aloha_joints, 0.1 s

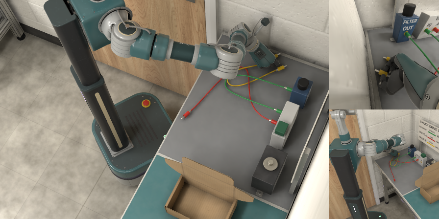R joints 75 40 -117 85 -145 69 -5, 618 -268 1, 53 12 -84, 3 -99 -13, 2, tips 18 34 107, 18 57 108, 6 43 69, -10 40 61, -21 39 55. Torso joints 748. Base. Camera -145 -1154 1845, 13 44 -89, 88 -46 -10
[1.312, 0.695, -2.047, 1.477, -2.538, 1.201, -0.079, 0.02, 0.018, 0.034, 0.107, 0.018, 0.057, 0.108, 0.006, 0.043, 0.069, -0.010, 0.040, 0.061, -0.021, 0.039, 0.055, 0.748, 0.000, 0.000, 0.000]

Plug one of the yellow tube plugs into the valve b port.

[1.321, 0.704, -2.046, 1.494, -2.535, 1.210, -0.082, 0.00, 0.018, 0.045, 0.100, 0.020, 0.046, 0.101, 0.006, 0.043, 0.066, -0.010, 0.040, 0.058, -0.021, 0.039, 0.054, 0.748, 0.000, 0.000, 0.000]
